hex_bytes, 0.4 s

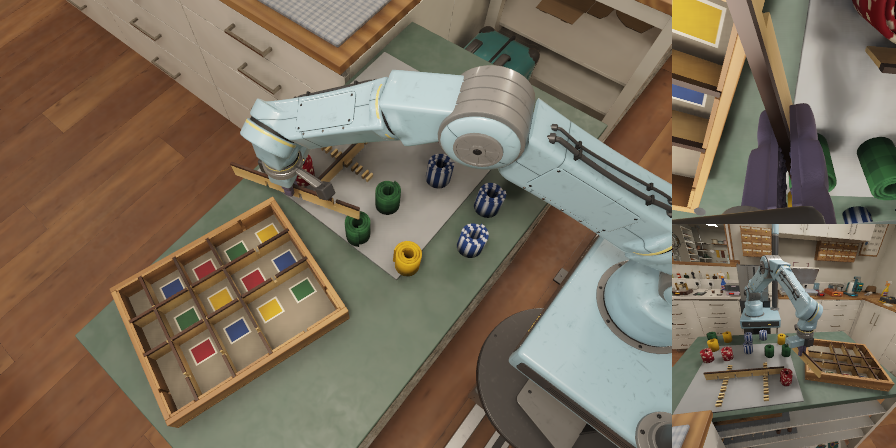R -142 789 472, -2 100 4, 39 -3 92, 4. Base. Camera 910, -6 89 44, 100 7 0

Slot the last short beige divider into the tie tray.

79250C7EA8247F4B93FFF800800800
